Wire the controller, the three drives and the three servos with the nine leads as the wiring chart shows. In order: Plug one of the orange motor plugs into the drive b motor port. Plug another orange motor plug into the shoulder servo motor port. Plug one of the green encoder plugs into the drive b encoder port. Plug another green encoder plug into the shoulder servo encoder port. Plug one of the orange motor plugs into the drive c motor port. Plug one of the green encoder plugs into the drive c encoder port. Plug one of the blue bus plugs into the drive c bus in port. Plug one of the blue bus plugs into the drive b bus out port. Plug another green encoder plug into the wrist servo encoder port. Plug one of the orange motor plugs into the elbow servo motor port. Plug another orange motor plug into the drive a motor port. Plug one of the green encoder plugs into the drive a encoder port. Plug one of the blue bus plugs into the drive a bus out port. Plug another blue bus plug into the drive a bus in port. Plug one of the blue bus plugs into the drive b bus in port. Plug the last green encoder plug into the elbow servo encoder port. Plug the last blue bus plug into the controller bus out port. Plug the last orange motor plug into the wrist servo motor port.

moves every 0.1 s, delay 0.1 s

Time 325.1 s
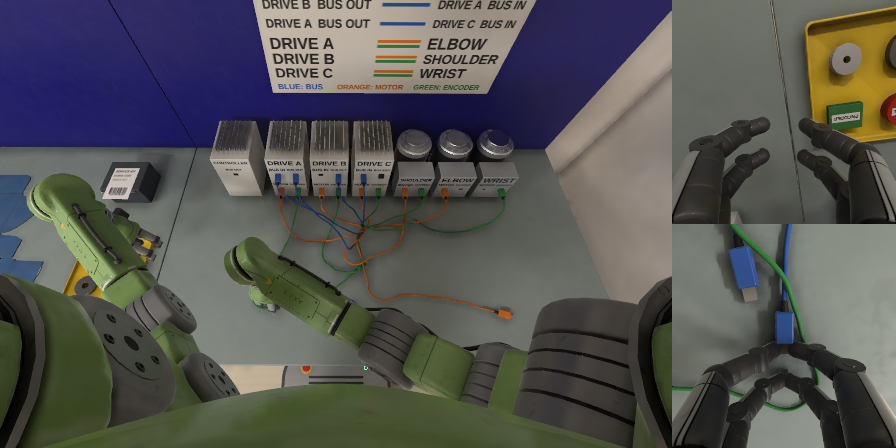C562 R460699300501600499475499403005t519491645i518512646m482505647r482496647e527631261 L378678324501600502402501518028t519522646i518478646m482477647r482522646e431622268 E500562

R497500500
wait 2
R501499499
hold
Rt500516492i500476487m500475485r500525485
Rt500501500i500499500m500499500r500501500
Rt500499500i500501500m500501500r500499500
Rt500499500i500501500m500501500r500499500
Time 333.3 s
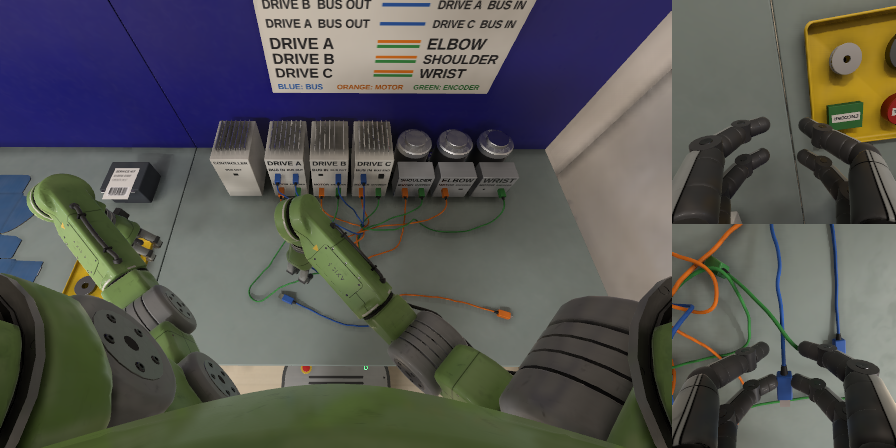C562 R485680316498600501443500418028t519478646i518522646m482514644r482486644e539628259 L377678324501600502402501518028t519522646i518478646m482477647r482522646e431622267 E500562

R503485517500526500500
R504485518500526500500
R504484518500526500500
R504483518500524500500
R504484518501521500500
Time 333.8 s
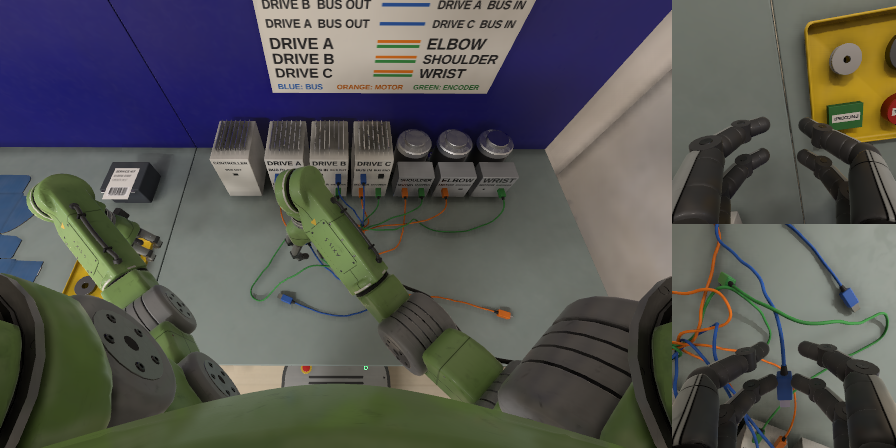C562 R486672326499600501411500455028t519478646i518522646m482514644r482486644e535626266 L377678324501600502402501518028t519522646i518478646m482477647r482522646e431622267 E500562

R504487515501516500500
R504490510500510500500
R502494505
R501498501500501500500
R501499499
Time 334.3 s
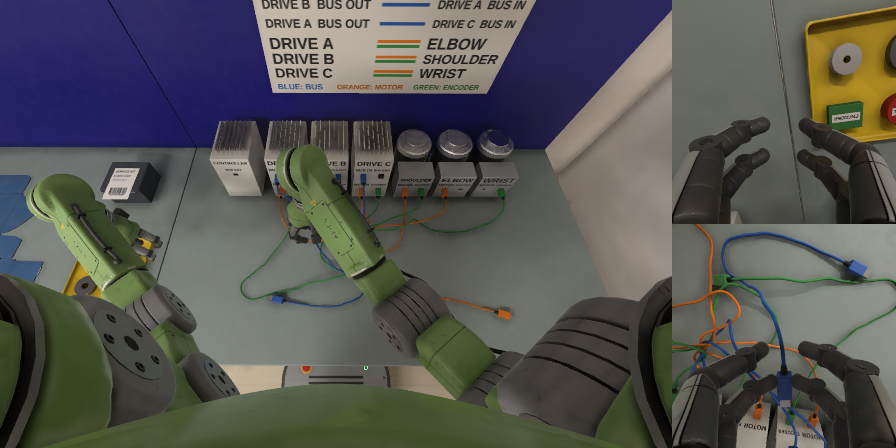C562 R487667332499600502403500474028t519478646i518522646m482514644r482486644e533623271 L377678324501600502402501518028t519522646i518478646m482477647r482522646e431622267 E500562

hold
hold
R503496513499503500500t500504500i500496500m500505502r500496502
R505493528498508500500
R507495540497514499500t500504500i500496500r500496502
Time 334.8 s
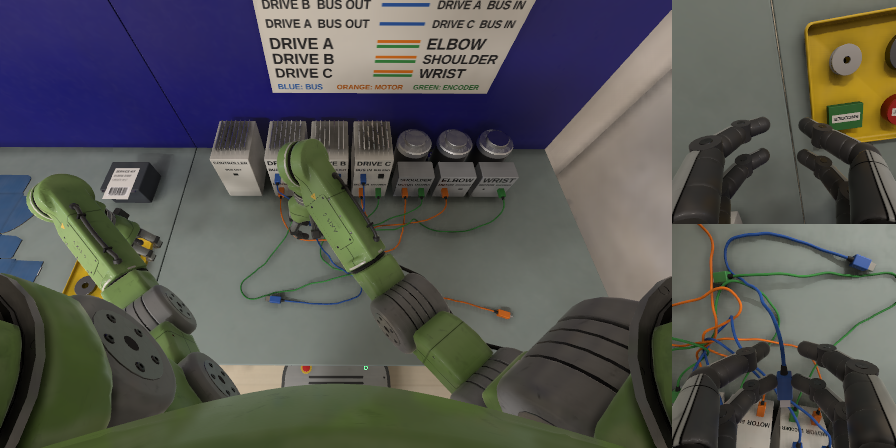C562 R488666337499600501402500478025t519480646i518521646m482515645r482485645e532622274 L377678324501600502402500518028t519522646i518478646m482477647r482522646e431622268 E500562

R509500546497519499500t500504500i500496500m500502501
R508507548498515500500t500504500i500496500
R505513545t500504500i500496500
R503511533501502501500t500504500i500496500
R502506518t500504500i500496500
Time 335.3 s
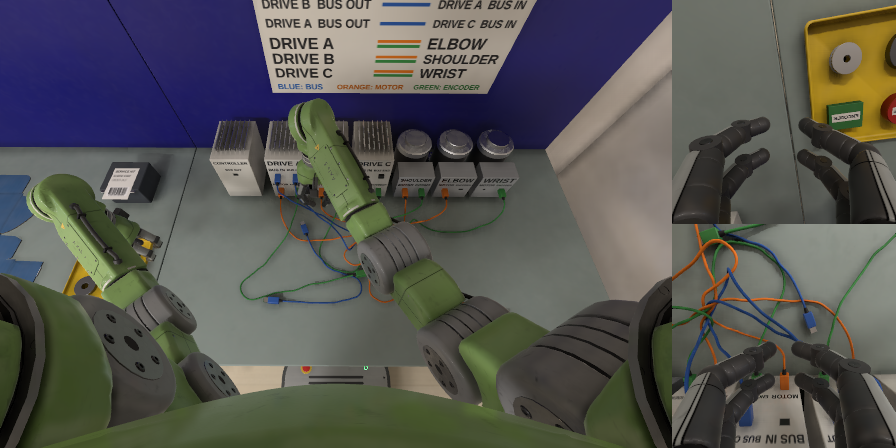C562 R491669358500600495400500499014t519486646i518515646m482519646r482482647e527615293 L378678323501600502402500518028t519522646i518478646m482477647r482522646e431622267 E500562

R501502507t500504500i500496500
R501500500t500504500i500495500
Rt500504500i500495500
Rt500504500i500495500
Rt500504500i500495500
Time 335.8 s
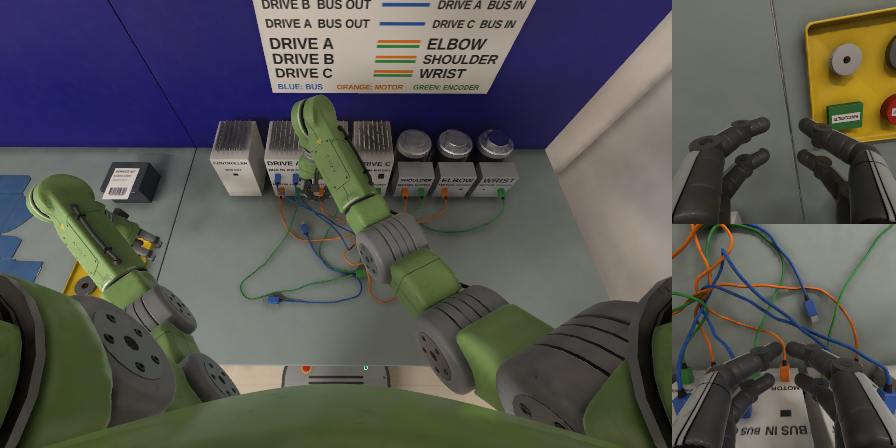C562 R491671364500600496400500500001t519492646i518509647m482519646r482482647e526614297 L377678323501600502402501518028t519522646i518478646m482477647r482522646e431622267 E500562

Rt500502499i500496498m500495499r500505499
Rt500510495i500484492m500483494r500517494
R499498493500498500500t500506496i500489494m500486495r500514495e499497497 Le499501501
R496496485501495500500t500496499i500502498m500499499r500501499
R492496476502489500500t500486500i500514500m500513503r500487503
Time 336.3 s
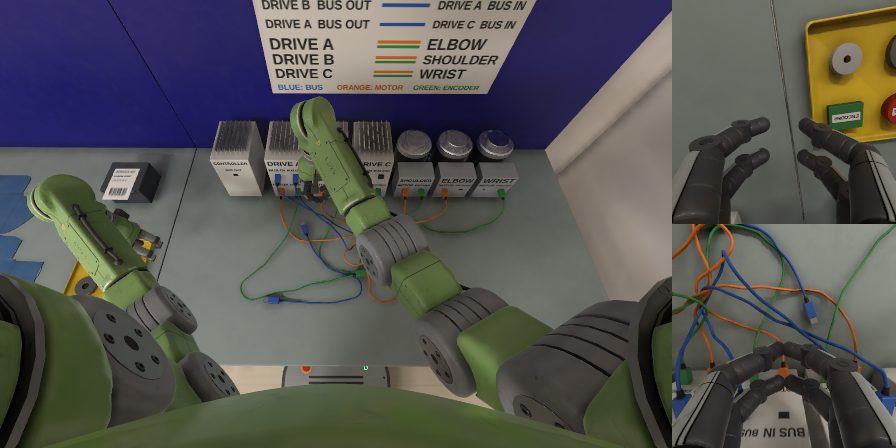C562 R490671362500600496400500498000t519494646i518506646m482507643r482494643e526615296 L377678323501600502402501518028t519522646i518478646m482477647r482522646e431623267 E500562

R488499469502484500500t500484501i500516501m500515504r500485504
R486504467502482500500i500514502
R486510468503481500500r500494501
R488511475502485501500
R492509483500492501500
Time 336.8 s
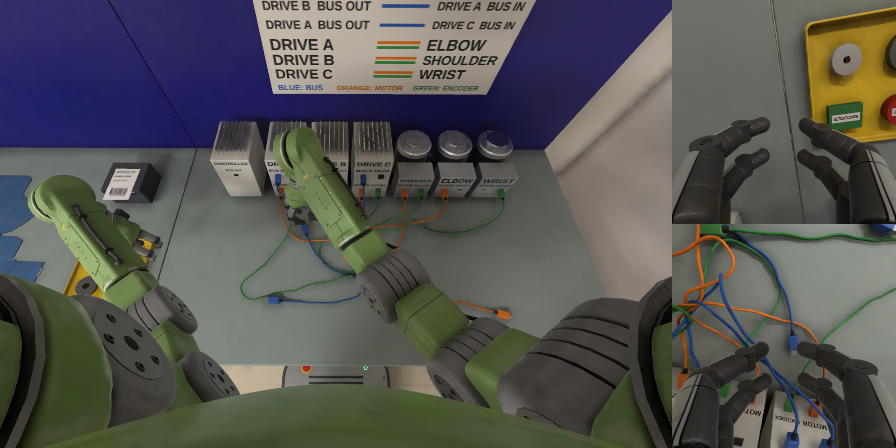C562 R484673348500600501404500471027t519478646i518521646m482521647r482479647e526621284 L377678324501600502402501518028t519522646i518478646m482477647r482522646e431623267 E500562

R496505490500496500500
hold
hold
hold
R502507495
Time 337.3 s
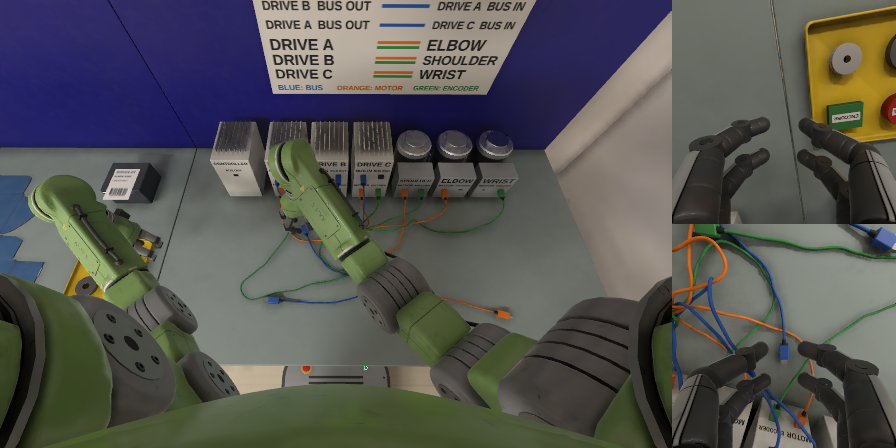C562 R481675343500600502407500463028t519477647i518522646m482522647r482478647e527623280 L378678324501600502402501518028t519522646i518478646m482477647r482522646e431623267 E500562

R504516491
R505524489500501500500
R505528491
R503531495500501501500
R500529501
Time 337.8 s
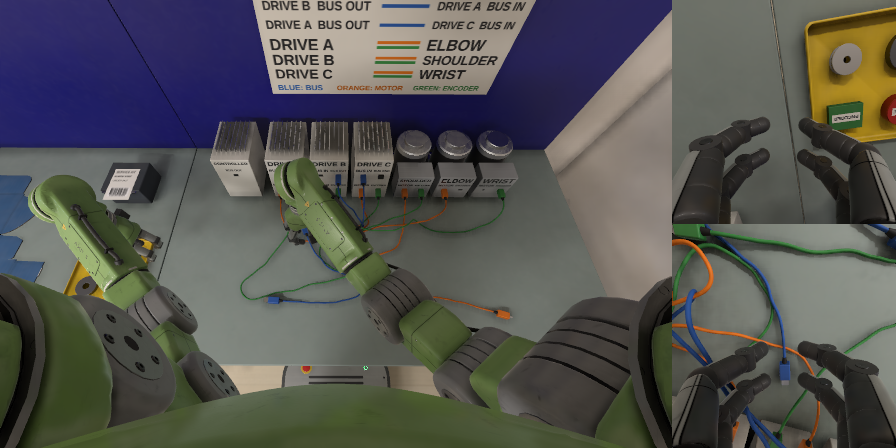C562 R483687340500600502407500464028t519477647i518522646m482522647r482478647e529627277 L377678324501600502402501518028t519522646i518478646m482477647r482522646e431623267 E500562

R497521509
R495513514
R496510512
R498510506
R500508502
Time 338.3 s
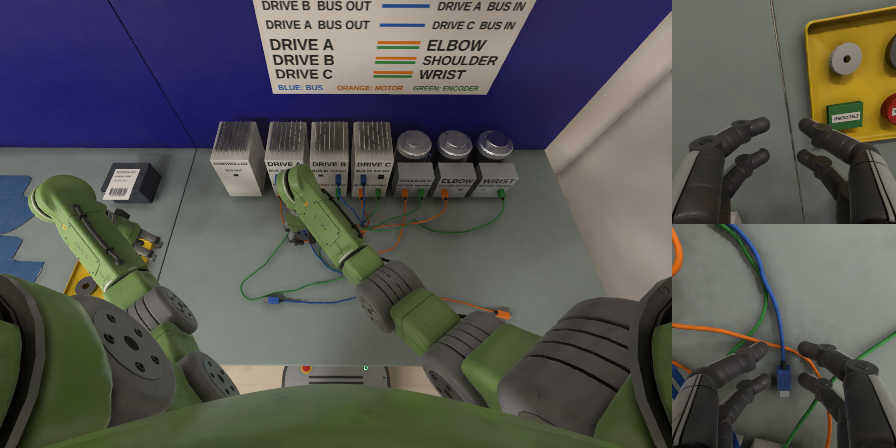C562 R481696344499600501407500464028t519477647i518522647m482522647r482478647e526628281 L377678324501600502402501518028t519522646i518478646m482477647r482522646e431623267 E500562

R501505500
hold
hold
hold
Rt500505500i500495500m500495500r500505500
R501500499
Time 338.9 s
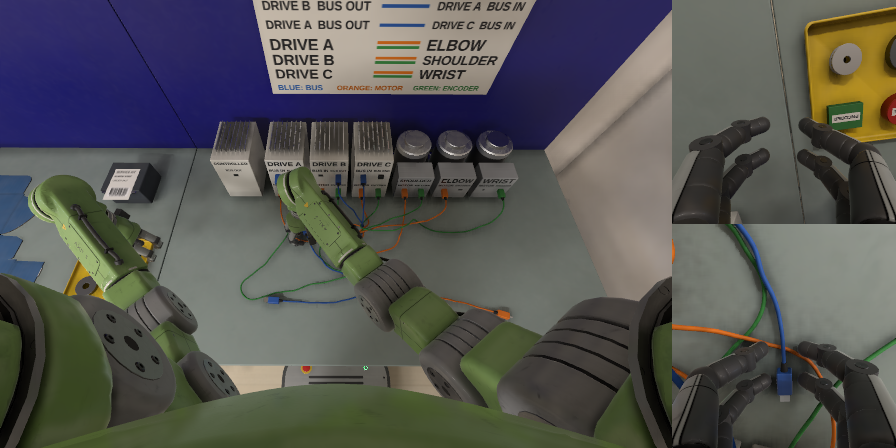C562 R480699345499600502407500464028t519478647i518522647m482522647r482478647e526628282 L377678324501600502402501518028t519522646i518478646m482477647r482522646e431623267 E500562

Ri500495500m500494500
Rt500505500i500495500m500494500r500505500
Rt500505500i500495500m500494500r500505500
Rt500505500i500495500m500494500r500505500
Rt500505500i500495500m500499500r500500499
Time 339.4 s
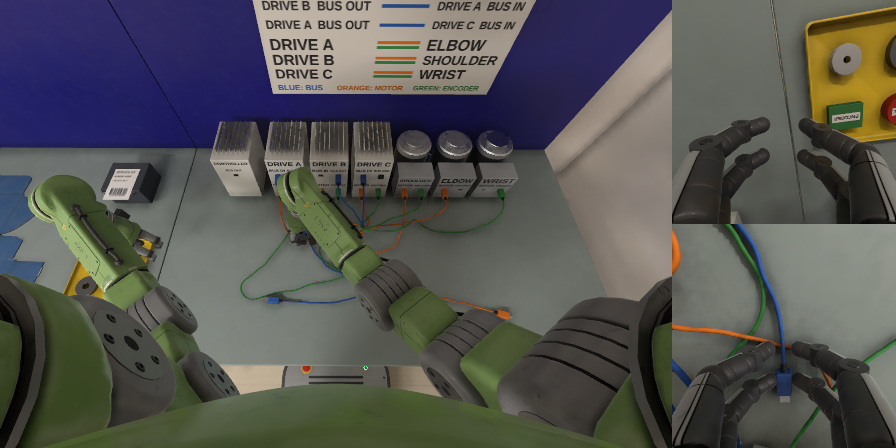C562 R480699345499600502407500464013t519485647i518514647m482515647r482484647e526628282 L377678324501600502402501518028t519522646i518478646m482477647r482522646e431623267 E500562

Rt500506500i500495500r500500499
Rt500506500i500495500
Rt500506500i500495500
Rt500507499i500494499m500499499
Rt500507499i500493499r500500501
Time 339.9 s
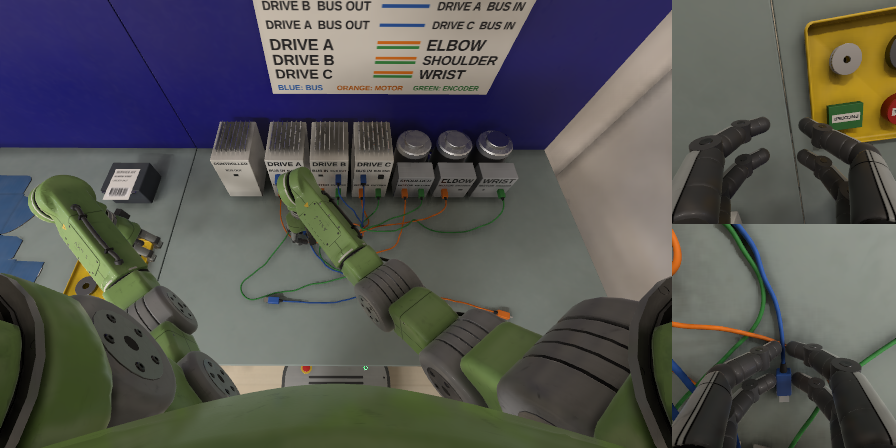C562 R480699345499600502407500464002t519491648i518510647m482515647r482483646e526628282 L377678324501600502402501518028t519522646i518478646m482477647r482522646e431623267 E500562

Rt499507499i500493499
Rt499505499i500497499m500498499r500501500
Rt500515493i500479490m500480492r500520492
Rt500526484i500463476m500464480r500536480
Rt500534475i500454462m500455468r500545468
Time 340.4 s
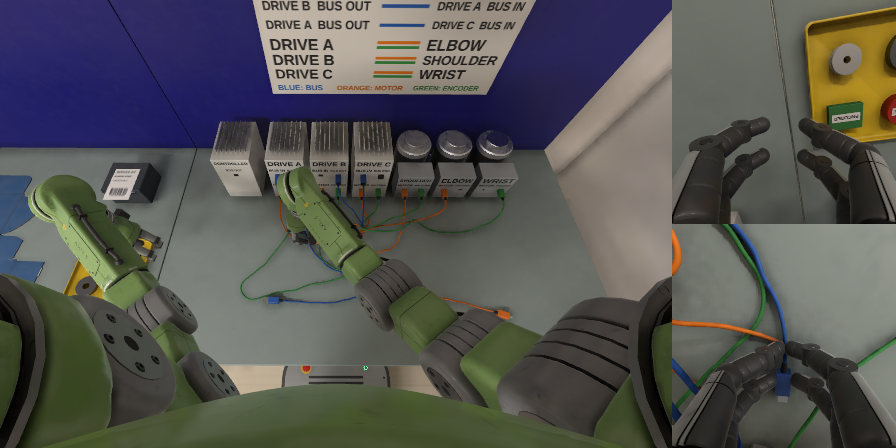C562 R480699345499600502407500464000t519495648i518508648m482513646r482485647e526628282 L377678324501600502402501518028t519522646i518478646m482477647r482522646e431623268 E500562

Ri500455463r500544469
Rt500531477m500457469
Rt500530478i500456464
hold
R501498499
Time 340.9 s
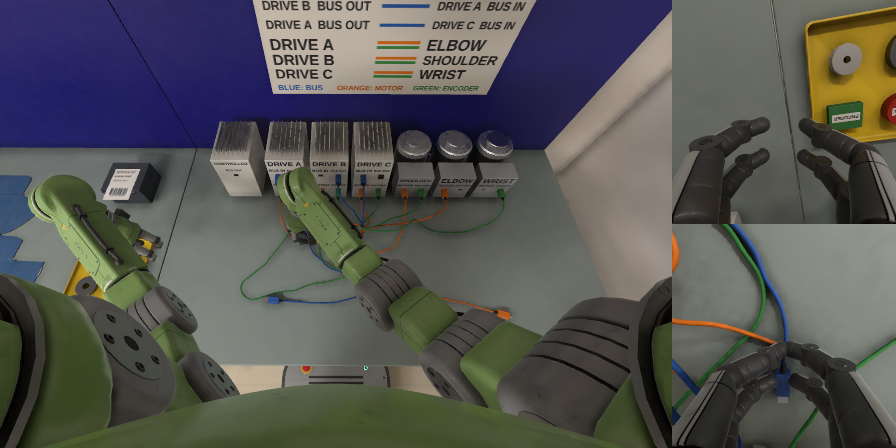C562 R480699345499600502407500464000t519498646i518506647m482511646r482485646e526628282 L378678324501600502402501518028t519522646i518478646m482477647r482522646e431623267 E500562

R501492499
R501484497
R502478486500501500500
R503475475500502500500
R506470476500505500500
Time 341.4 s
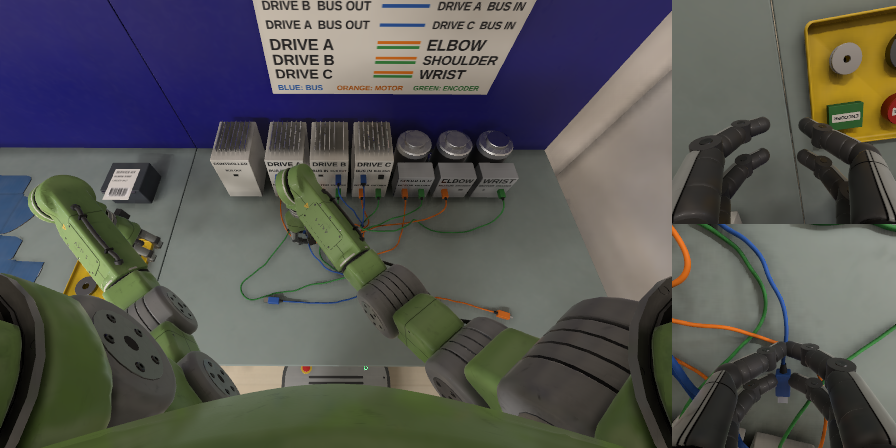C562 R481692341499600502406500465000t519498646i518507647m482511646r482485646e527628279 L378678323501600502402501518028t519522646i518478646m482477647r482522646e431623267 E500562

R509464485500507499500
R511461497499509499500
R512462508499511500500
R513468520499511500500
R514474528500511499500
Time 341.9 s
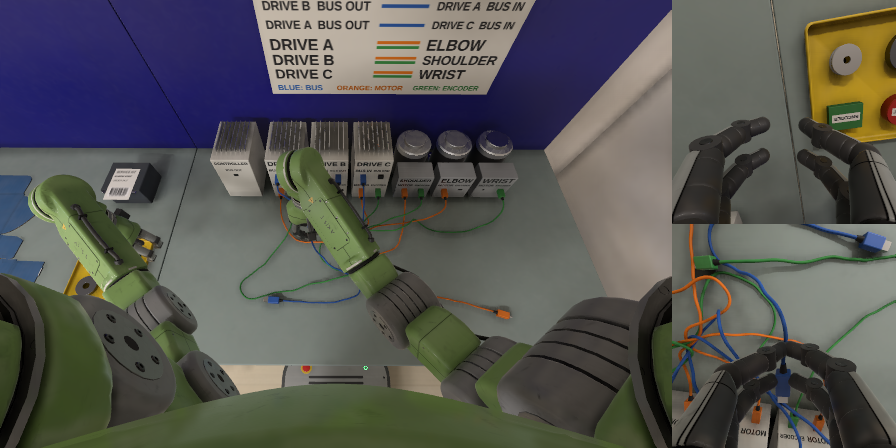C562 R486673339499600503402499480000t519498646i518507647m482511646r482485646e531626275 L377678324501600502402501518028t519522646i518478646m482477647r482522646e431623268 E500562

R512484535500511499500
R509494538500509500500
R506503536500506500500
R503508532501504500500
R502507524
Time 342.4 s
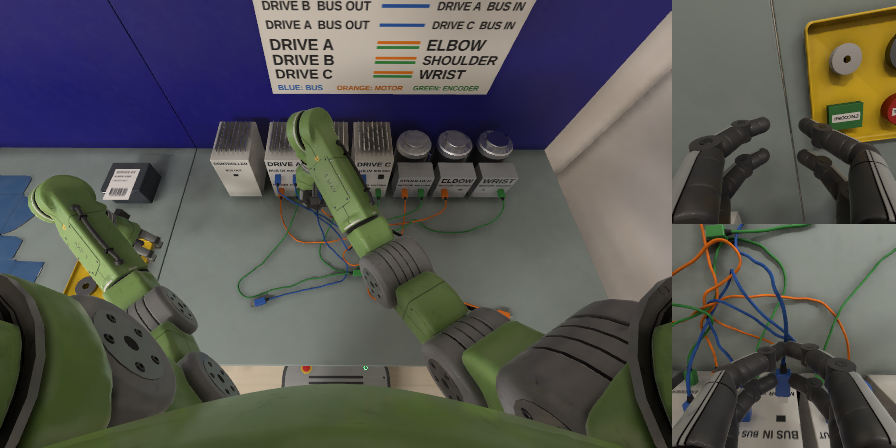C562 R490669358500600502400500496000t519498646i518507647m482511646r482485646e528619289 L377678323501600502402501518028t519522646i518478646m482477647r482522646e431623267 E500562

R502504514
R502501506
hold
hold
hold
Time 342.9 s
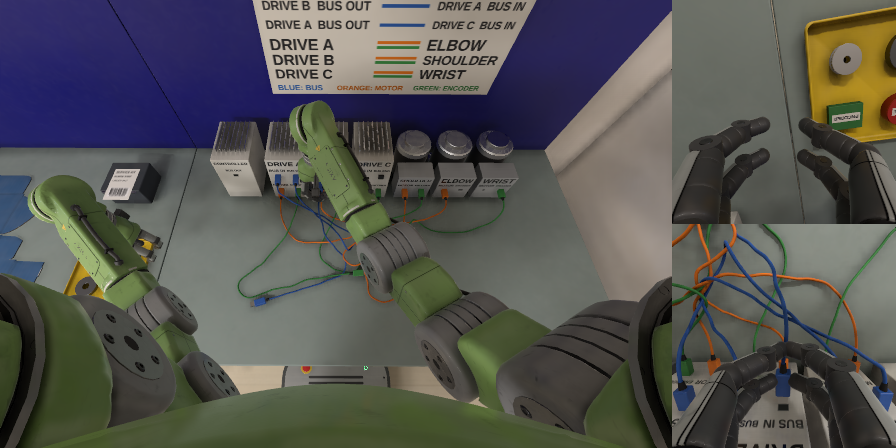C562 R491671364500600503400500497000t519498646i518507647m482511646r482485646e526617294 L377678323501600502402501518028t519522646i518478646m482477647r482522646e431623267 E500562

hold
R500500503499500500500
R500499507498501500500
R501499508498501500500
R501501507
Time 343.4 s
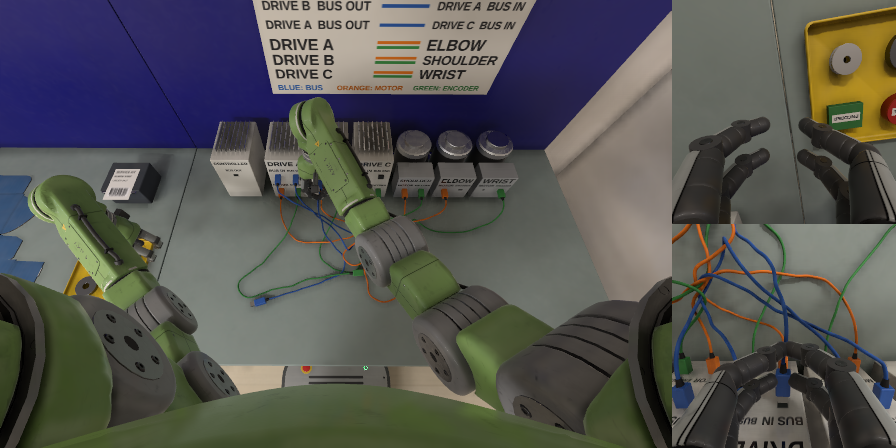C562 R490671366500600501400500498000t519498646i518507647m482511646r482485646e526615297 L377678323501600502402501518028t519522646i518478646m482477647r482522646e431623267 E500562

R501502504
R501501502
R501500502
R501499503
R501499503
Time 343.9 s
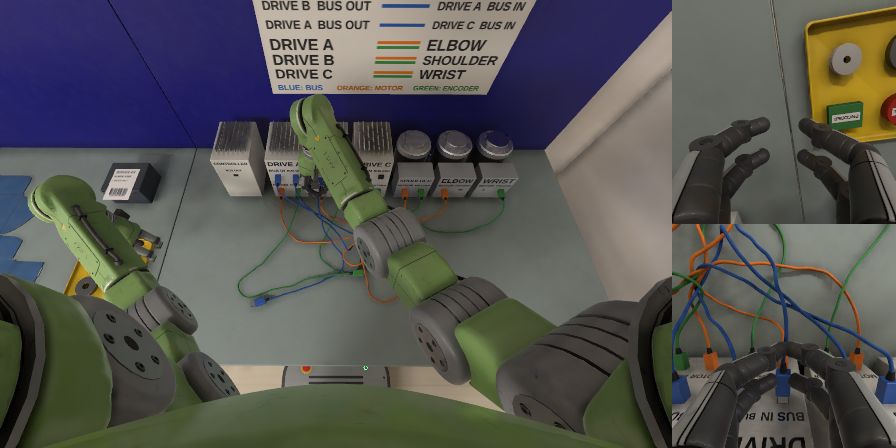C562 R490672369500600500400500498000t519498646i518507647m482511646r482485646e525613299 L377678323501600502402501518028t519522646i518478646m482477647r482522646e431623267 E500562

R501499503
R501498504r500544470
R501498505
R501498506
R501499506
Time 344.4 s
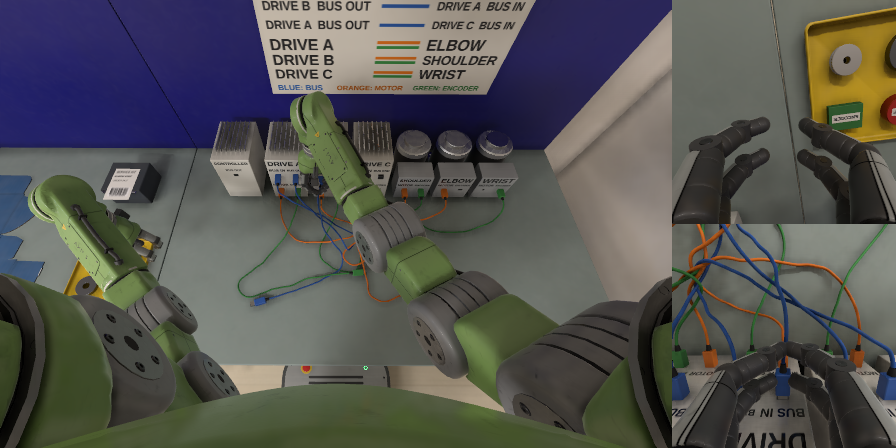C562 R490672371500600500400500498000t519498646i518507647m482511646r482485646e524612302 L377678324501600502402501518028t519522646i518478646m482477647r482522646e431623268 E500562

R501498507
R501498507
R502498508
R502498509
R501497509
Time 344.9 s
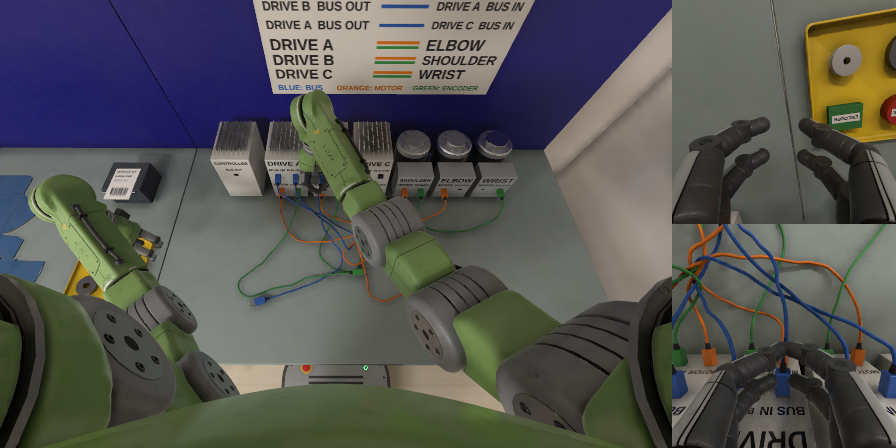C562 R490672373501600499400501498000t519498646i518507647m482511646r482485646e524611304 L377678324501600502402500518028t519522646i518478646m482477647r482522646e431623269 E500562

R501497506
R501497501
R501497498
R501497498
hold
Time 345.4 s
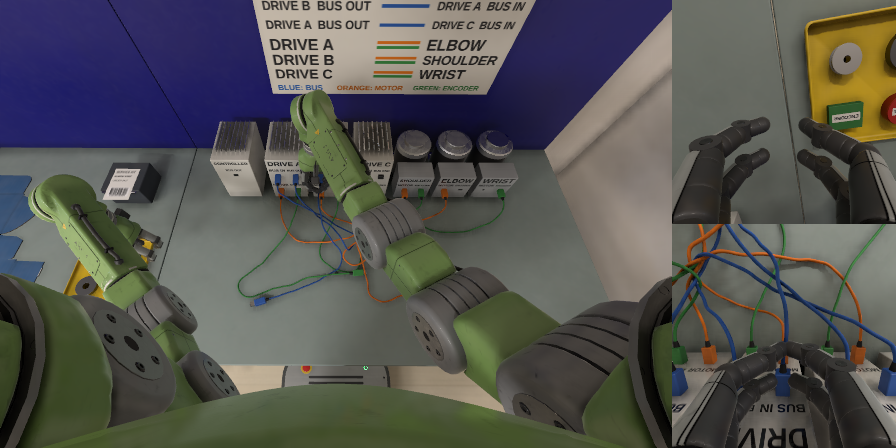C562 R490672372500600500400500498000t519498646i518507647m482511646r482485646e524611302 L377678324501600502402501518028t519522646i518478646m482477647r482522646e431623267 E500562

R501497498
hold
Rt500530478i500456464m500458470r500543470
Rt500519486i500467476m500468480r500534480
Rt500498497i500493493m500491495r500512495
Rt500482500i500513499m500509500r500495500
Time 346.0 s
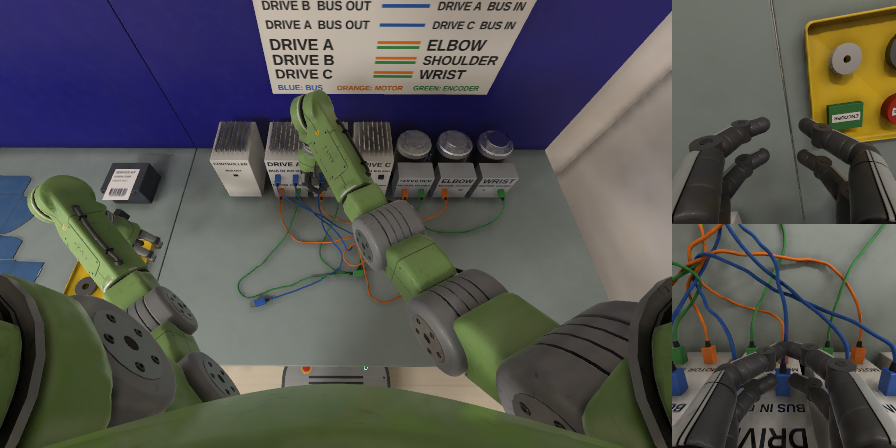C562 R490672372500600500400500498000t519497646i518506647m482511646r482485646e524611302 L377678323501600502402501518028t519522646i518478646m482477647r482522646e431623267 E500562

Rt500480501i500517500m500511500r500492500
Rt500482502i500519502m500512501r500492500
Rt500493501i500510501m500507501
Rt500499500i500503500m500502500r500498500
R501499499t500502500m500499500
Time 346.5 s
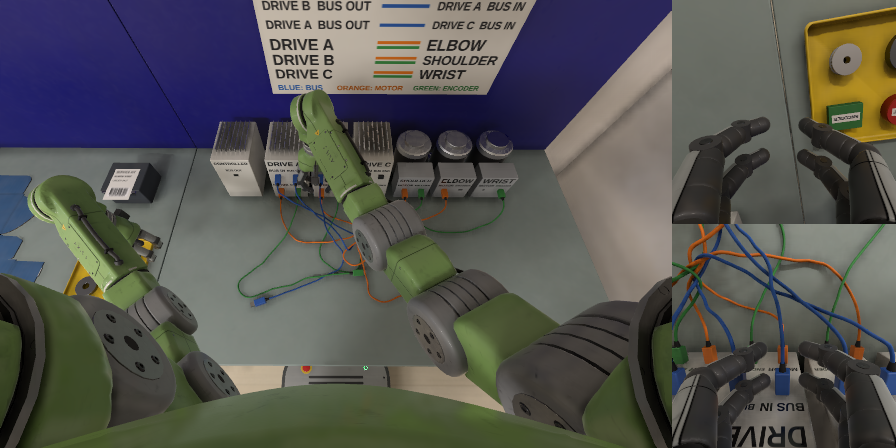C562 R490672372500600500400500498031t519476646i518523646m482523646r482477646e524611302 L377678323501600502402501518028t519522646i518478646m482477647r482522646e431623267 E500562

R501491495i500499500r500501500
R502483488
R502478473500503500500
R504478460500507500500
R510485456500513500500
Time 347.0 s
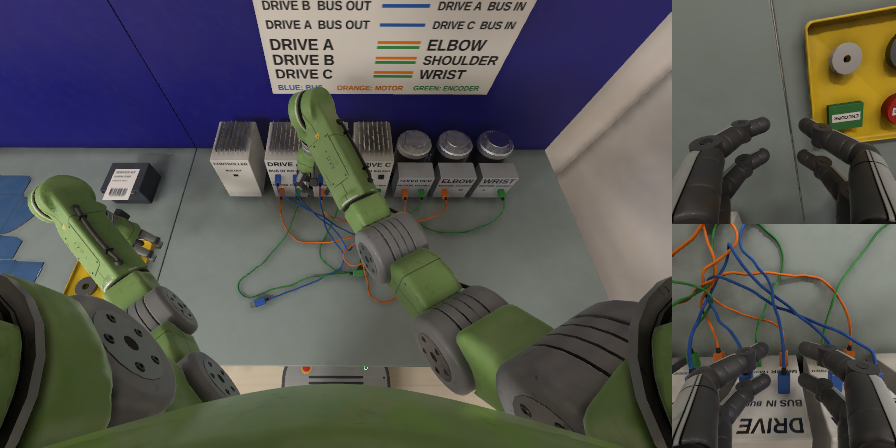C562 R491664364500600501400500501028t519478646i518522646m482522646r482478646e526613297 L378679323501600502402501518028t519522646i518478646m482477647r482522646e431623267 E500562

R516494459499520500500
R519500464498524499500
R520503468499526499500
R520504470499527500500
R520504471499527500500
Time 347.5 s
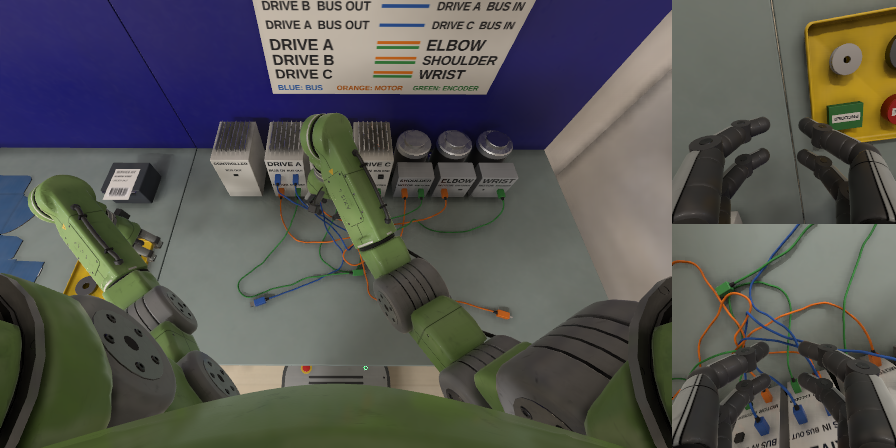C562 R499662345500600502409499540028t519478646i518522646m482522646r482478646e533622280 L377678324501600502402501518028t519522646i518478646m482477647r482522646e431623267 E500562

R520504471499527499500
R521505471499528499500
R521507472499528499500
R520510473499527499500
R520514474499526499500
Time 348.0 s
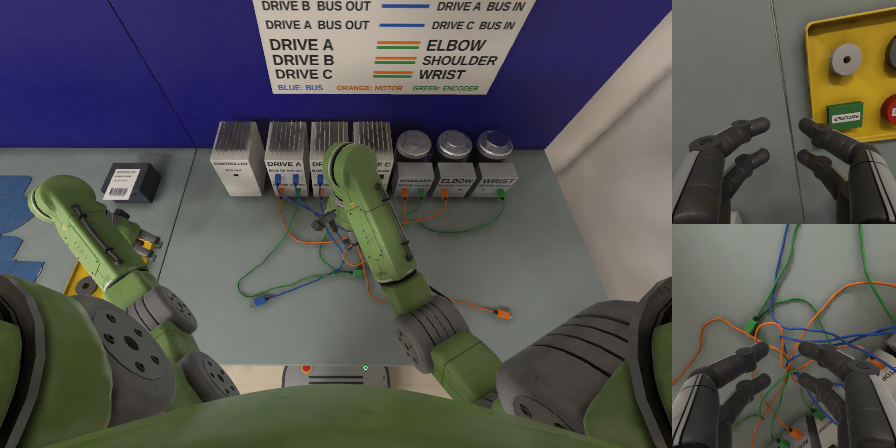C562 R510665330501600502440499580028t519478646i518522646m482522646r482478646e541629266 L377678324501600502402501518028t519522646i518478646m482477647r482522646e431623268 E500562

R519519474500526500500
R517527477500525500500
R514532481499523499500
R509526487499516499500
R506517492500509500500
